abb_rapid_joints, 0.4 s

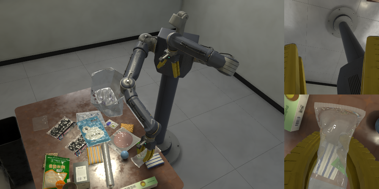R joints 76 5 -91 53 -142 85 64, 790 -21 100, 32 -7 -95, -56 -82 -13, 24. L joints 115 16 -76 117 -99 119 -141, 366 -3 503, 0 0 -100, -45 -89 0, 110. Camera 1722 84 1456, -74 -13 -66, -25 96 9
T_ROB_R: MoveAbsJ [76.4,4.7,-91.2,53.3,-141.6,85.0,64.5], vmax, fine, tool0;
T_ROB_R: g_MoveTo 24.1;
T_ROB_L: MoveAbsJ [114.8,16.3,-75.8,117.1,-99.3,119.0,-141.2], vmax, fine, tool0;
T_ROB_L: g_MoveTo 110.1;

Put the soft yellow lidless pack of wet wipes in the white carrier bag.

T_ROB_R: MoveAbsJ [81.9,9.7,-91.8,64.5,-140.4,92.0,66.0], vmax, fine, tool0;
T_ROB_R: g_MoveTo 19.8;
T_ROB_L: g_MoveTo 110.2;
